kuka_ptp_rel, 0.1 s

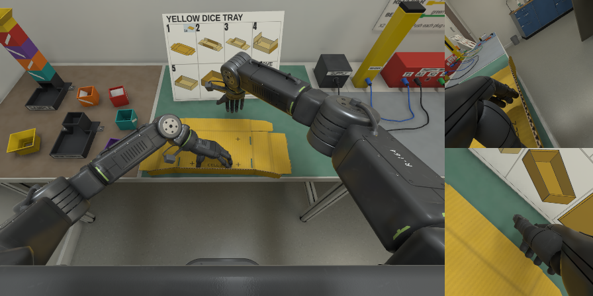R joints 69 6 -80 50 61 -73 45, 606 -27 870, -42 0 -91, 91 0 -42, 0, tips 54 80 67, 20 68 88, 4 70 94, -11 66 89, -27 58 76. L joints 36 28 -55 86 88 -66 -53, 430 27 825, -21 -16 -96, -2 99 -16, 81, tips 12 10 103, 18 -89 104, 3 -90 105, -11 -90 102, -24 -88 86. Torso joints 768. Base. Head 0 57. Camera 124 1 1425, 54 0 -84, 0 -100 0

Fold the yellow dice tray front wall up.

L: PTP_REL {A1 -0.47, A2 0.84, A3 -0.48, A4 1.69, A5 -0.24, A6 0.68, A7 0.89}
